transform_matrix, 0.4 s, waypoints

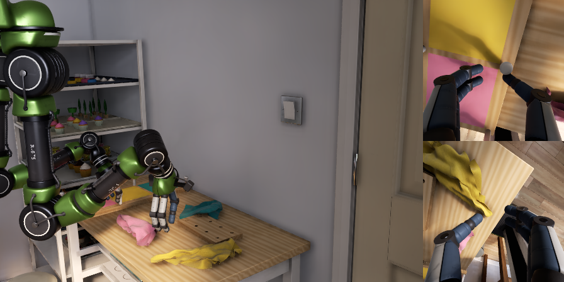R 339 -365 924, -1 0 -100, -84 -54 0, 38, tips 0 -28 145, 12 27 146, -12 27 147. L 422 184 827, 24 13 -96, 18 -98 -9, 34, tips 0 25 145, 12 -26 146, -12 -26 146. Base. Camera -204 -1303 1383, 59 78 -21, 80 -60 -3
right matrix: 0.539 -0.842 -0.005 0.339 -0.842 -0.539 -0.001 -0.365 -0.002 0.005 -1.000 0.924; gripper: 0.038; thumb: 0.000 -0.028 0.145; index: 0.012 0.027 0.146; middle: -0.012 0.027 0.147
left matrix: 0.955 0.177 0.237 0.422 0.148 -0.980 0.135 0.184 0.256 -0.094 -0.962 0.827; gripper: 0.034; thumb: 0.000 0.025 0.145; index: 0.012 -0.026 0.146; middle: -0.012 -0.026 0.146
base: 0.000 0.000 0.000

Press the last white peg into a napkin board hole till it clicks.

right matrix: 0.539 -0.842 -0.005 0.339 -0.842 -0.539 0.000 -0.366 -0.002 0.004 -1.000 0.924; middle: -0.012 0.026 0.147
left matrix: 0.955 0.178 0.238 0.416 0.149 -0.979 0.136 0.181 0.257 -0.094 -0.962 0.835; gripper: 0.035; thumb: 0.000 0.026 0.145; middle: -0.012 -0.025 0.146
